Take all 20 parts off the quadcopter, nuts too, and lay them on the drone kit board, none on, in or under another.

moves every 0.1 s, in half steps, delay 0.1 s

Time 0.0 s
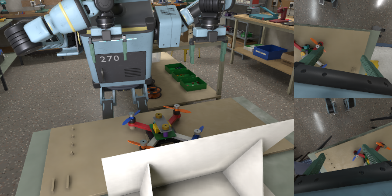C527 R461570475500600500599500512110e391542458 L556575474500600500599500513110e592512542

hold
R500494500 L500494500
R500482500e508500498 L500482500e497478503
R500466502498500500500e512494499 L500464502498500500500e493456506
R500452502e511478503 L500450500e492444508
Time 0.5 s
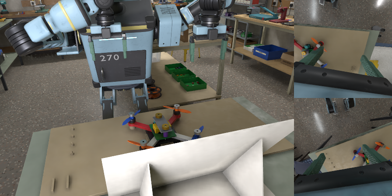C527 R461566475500600499599500512110e392541458 L556570474500600499599500513110e591508543

R500444502e510466506 L500444500e489444507
R500446500e506464507 L500448500e491448504
R500456500e502466508 L499456502e493452504
R500460500e500466508 L500458500e495452503
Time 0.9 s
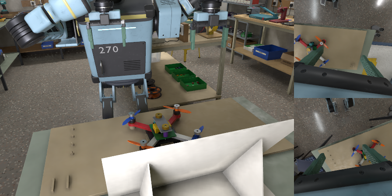C527 R461554475500600499599500512110e394534460 L556559474500600499599500512110e589496544

R500460500e501466510 L500458500500500498500e495452503
R500460500e499464511 L500462500e493450504
R500468500e497468511 L500470500500500500500e492454500
R500480498e493476512 L500480498e495458495
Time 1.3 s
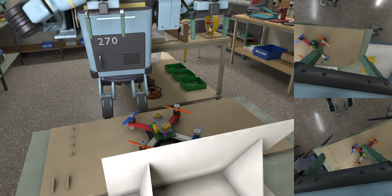C527 R461546475500600499599500512110e394526462 L556550474501600499599500513110e588485544

R500498498502500500500e494490508 L501496498502500501500e498476492
L501504498
R500504498 L500506500
hold
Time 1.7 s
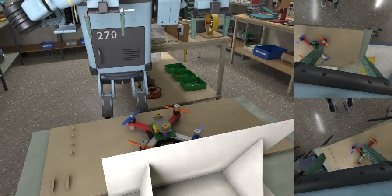C527 R461546475500600500599500512110e393525463 L556551474500600500599500513110e587483543

R500496502
hold
L502498500
L509498502500498500500
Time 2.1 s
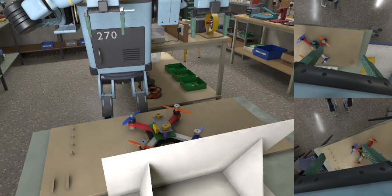C527 R461546475500600500599500512110e393525463 L556550474500600500599500512110e587483543

L516498504498494500500
L523498509498492500500
L530500511498492500500
L536502513498490500500e514508529
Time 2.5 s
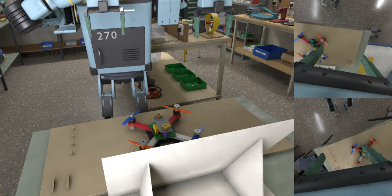C527 R461546475500600500599500512110e393525463 L561550476499600499598501518110e590485547

L541502516496486501500e513510536
L544504520496484501500e518518539
L547510523499484502500e523526540
L548512525497484505500e523532542
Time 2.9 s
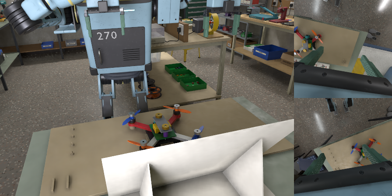C527 R461546475500600500599500512110e393525463 L571551480498600496596503529110e594489555

L546520527497484505500e524538544
L542526528498484507500e525546541
L536530528500484508500
L529538526501486510500
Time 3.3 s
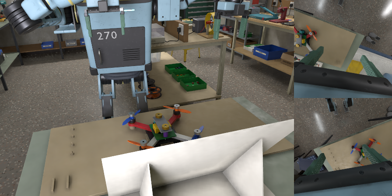C527 R461546475500600500599500512110e393525463 L580557486493600494591509540110e599499565

L522544521501488510500
L508548516501488512500e522570521
L495554512502488514500e521584511
L483558504502490516500e517584502
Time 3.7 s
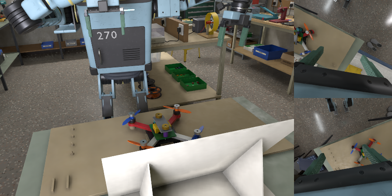C527 R461546475500600500599500512110e393525463 L582567490484598493586518548110e604514570

L470558495504492515500e514584488
L456554489504496515500e511582477
L444552483504500515500e504580468
L434548478505504513500e501574454
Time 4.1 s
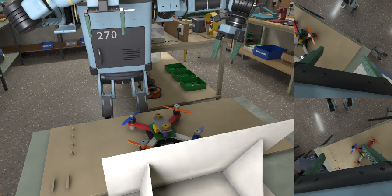C527 R461546475500600500599500512110e393525463 L573580487472596495581526552110e606532565

L429540475504506509500e494568446
L417534468504510507500e491560432
L415528468505512503500e487546427
L418520469502514500500e483536424
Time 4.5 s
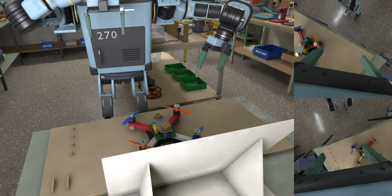C527 R461546475500600500599500512110e393525463 L556588481467594501583529547110e605545551

L418512471501516498500e478528423
L419508475501518496500e476518422
L424504476498518492500e474506424
L429500481497516488500e471498427
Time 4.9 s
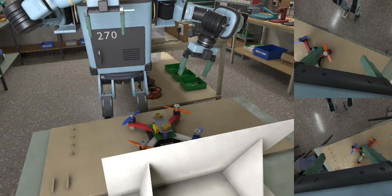C527 R461546475500600500599500512110e393525463 L539590475471596505590525536110e599549534

L436496483497516486500e469492429
L442496484497516486500e469486434
L451496486497514486500e470482440
L458492488494512485500e472478447
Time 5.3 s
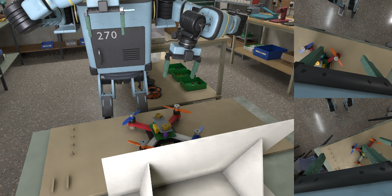C527 R461546475500600500599500512110e393525463 L526589471482598506596516525110e593546519

L463494491494512485500e471478452
L469492491494510485500e473476459
L476494494495508487500e477478467
L482496494495508489500e481480474
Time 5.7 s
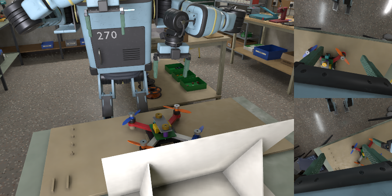C527 R461546475500600500599500512110e393525463 L519587470494600502598506517110e587541510

L486496495496506491500e484482477
L489494497496504493500e487484483
L491498498e491492490
L496498499500502498500
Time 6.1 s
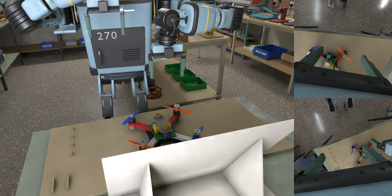C527 R461546475500600500599500512110e393525463 L516587469500600500599500513110e584538506

hold
hold
hold
B501501501
B509504506
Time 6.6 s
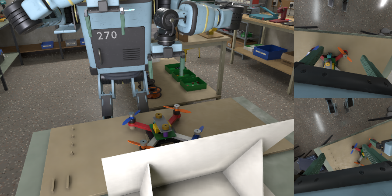C527 R461546475500600500599500512110e393525463 L516587469500600500599500513110e584538506

B523510514
B536516523
B546521529
B550523531
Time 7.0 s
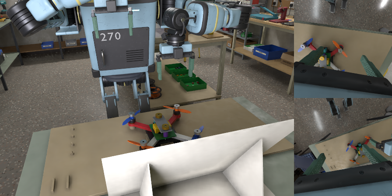C527 R475546462500600500598500519110e408525446 L530587460500600500598500519110e596538501

B548523530
B540519526
B529513519
B515507510
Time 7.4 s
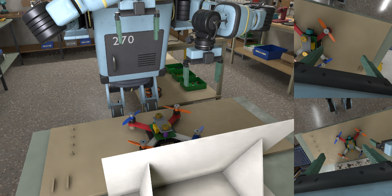C527 R495546446500600500596500526110e429525426 L550587448500600500596500527110e611538495

hold
L495496505
hold
hold
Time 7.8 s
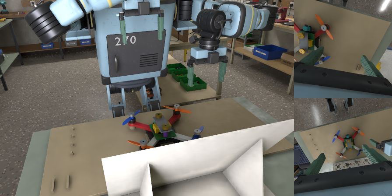C527 R495546447500600500596500527110e430525425 L550586449500600500596500527110e612538495

hold
hold
hold
hold
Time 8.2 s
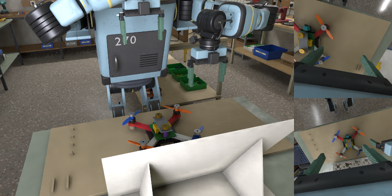C527 R496546447500600500596500527110e430525425 L551586448500600500596500527110e612538495

hold
R500502500500506500460 L500502498500506500460
R496514499500532500460e476468502 L495504489500532500460
R491528498500564500460e453430508 L490508478500562500460
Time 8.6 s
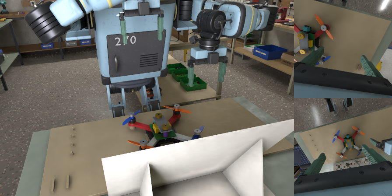C527 R495547447500600500599500517093e428522425 L550587447500600500599500517093e612538494

R489540497500590500460e446418514 L488512468500586500460
R488546495500604500460e464450511 L487518464500600500460
R488548495500610500469e474486505 L488520462500604500469
R490548494500612500500e477502500 L490516459500606500500
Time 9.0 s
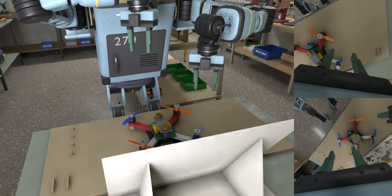C527 R493557446499600500584501445035e419511427 L548590440500600501586500448036e607539489

R488548495500612498500e482504501 L488514462498606500500
R487550497500610498500e484506500 L489516464498606500500
R487548497500610500500e485508500 L487514464500604500500
R489548497500608500500e491524496 L485514465500602500500
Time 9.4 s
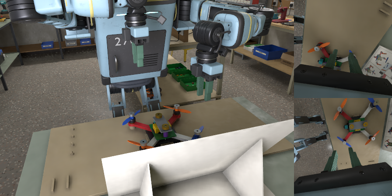C527 R490568445499600500514500401033e415513427 L545594432500600501523501403033e602540483

R491550496500608500500 L487512464498602500500
R489554497500610500500 L489516466498604500500
R486550495498610500500 L489516466498606500500
R486550495498612500500 L487518464500606500500e474498478
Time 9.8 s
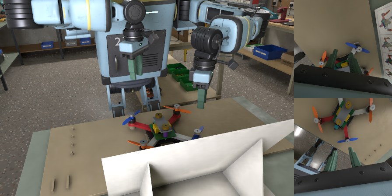C527 R488579444499600500437500423033e413518426 L542597424499600500447500415033e597541478

R486550495500612500500 L487518464500606500500e471496476
R486552493500612500500 L487516464498606500500e472500478
R488550493500612500500 L487516464498606500500e470502481
R488548495500612500500 L487516464500606500500e468502479
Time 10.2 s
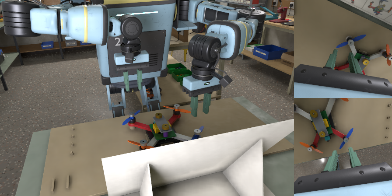C527 R485590442500600501400500497033e411522426 L540601416500600501402500480033e590541473

R489550497498612500500 L489514466500596500500
R487552499498610500500e491526498 L491514471498580500500
R487544499500598500500e492522500 L494506483498548500500
R489536499500582500500e492520500
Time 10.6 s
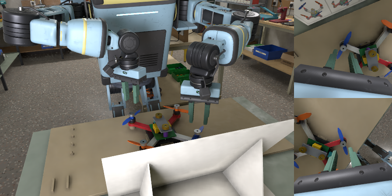C527 R482601442500600500428500570033e409528426 L538603410500600501407500536033e585542470

R494522500500550500500 L502500500500502500500
R500506498500518500500 L502498500
R500500500
hold
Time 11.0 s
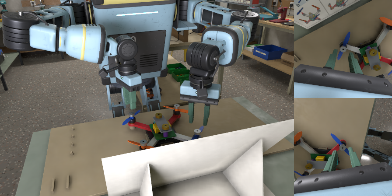C527 R481604442500600501446499584033e408530426 L538603410500600501407500537033e585542470

hold
hold
R502510500 L500510500
R503522497498496499500 L500522500
R503534497500488498500 L498536499
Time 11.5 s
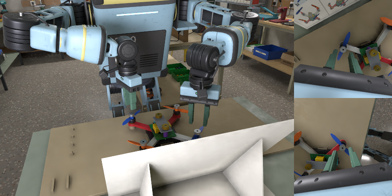C527 R482606442500600500445500583033e409531425 L538606410500600501407500537033e585543470

R501540498500482500500 L498542499498502500500
R501534498500486500500 L498534500
R500520500500492500477 L500520500500498500477
R500508500500486500500 L500510500500488500500
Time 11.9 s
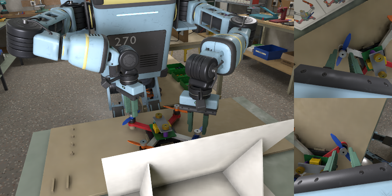C527 R482613441500600500437500578033e410535425 L537613410500600500407500537023e584547470

R500502500500472500500 L500504500500472500500
R500500498500438500500e504488499 L500504500500438500500e498500500
R500500498500406500500 L500504500500406500500
R500500500500392500500e506484499 L498504500500392500500
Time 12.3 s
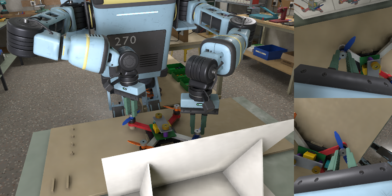C527 R482613441500600500410500543019e410533425 L538613410500600500400500494020e584547470

R500500500500390500500 L498504500500390500500
R500500500500390500500 L499502502500388502500e500506502
R500500500500390500500 L499502502500388502500
R500500500500390500500e504484499 L498504500500390500500
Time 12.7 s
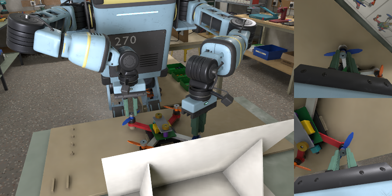C527 R481613441499600500408499462019e411531425 L538613410500600500437500422020e584548471

R500500500500390500500 L498504500500390500500
R502500500500388500500 L498504500500388502500
R501500498500388500500e504486501 L498504499500390502500e499508502
R501500498500390500500 L498504499500390500500
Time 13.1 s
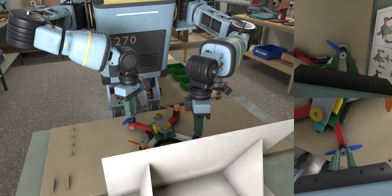C527 R482613441500600500467500406019e413528425 L538613410500600500516500401020e584551471

R502500500500390500500 L498504499498390500500
R502500500500390500500e504488499 L498504499498388500500e500510502
R500500498500390500500 L498504499500390500500
R500500498500390500500 L500504498500390500500
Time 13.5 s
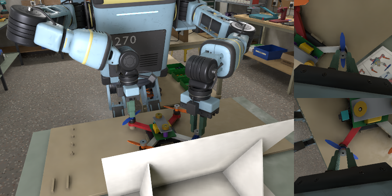C527 R482613441500600499548500412019e414526425 L537613410501600500584500446020e583553471

R500500498500390500500e504486501 L500504498498388500500
R499500496500388500500 L501504498498388500500
R499500496500388502500 L501502498498388500500e499510502
R500500498500390502500 L501502498500390500500
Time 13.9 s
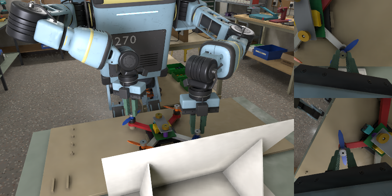C527 R482613441500600500597500477019e414524425 L537613410500600500597500526020e583555472

R500500498500390500500e506488500 L503502497500390500500
R500500500500390500500 L503502497500388500500
R500500500500390500500 L503502497498388500500e499510504
R500500500500388500500 L503502497500388498500
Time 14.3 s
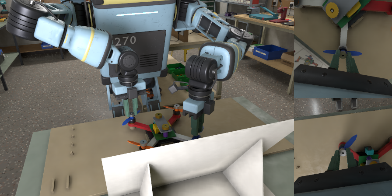C527 R482613441500600500583500556019e415522425 L537613410500600500545500589020e582558473

R500500500500388502500 L505504497500388500500
R500500500500390500500e506490500 L506504499500390500500
R500500500500400500515 L506504499500400498514
R500500500498448500512 L506504499500446498512
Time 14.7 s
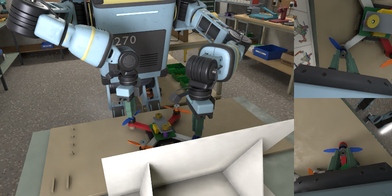C527 R482613441500600500515500599026e416520425 L537613409500600500467500594021e580562473

R500500500500506500500 L504504499500504498500e502494500
R500500500500558500500 L500500498500558500500e505484497
R500500500500594500500 L500498500500594500500
R500502500500608500500 L500500502500608500500
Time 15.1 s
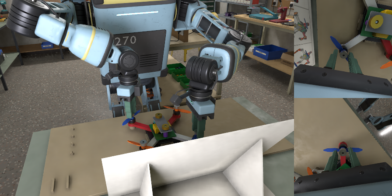C527 R482613441500600500548500588031e416521425 L538613409500600500500500600032e581560473

R500500500500610500500e498506500 L500500500500610500500
R500500502500610500500 L500500500500610500500
R500502502500610500500 L500498500500610500500
R500502500500610500500e496508499 L499502502502610500500e505484495
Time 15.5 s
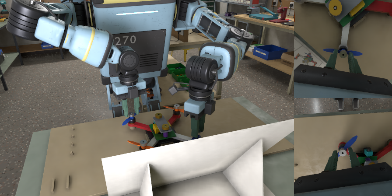C527 R482613441500600500597500524031e415523425 L538613409500600499574500567032e582557473

R500498498500612500500 L498500500502612500500
R500500500500610500500 L500498500500610500500
R500500500500610498500e498508500 L500498502500610500500
R500500500500610498500 L500500502500610500500
